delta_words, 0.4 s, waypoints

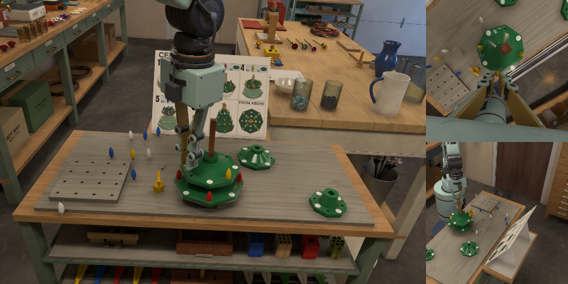R -30 454 659, -1 100 0, 72 1 -70, 12. Camera 613, 3 52 85, 100 -6 0

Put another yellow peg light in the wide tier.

R right 1 down 11 near 1 cw 1 tipright 1 close 4
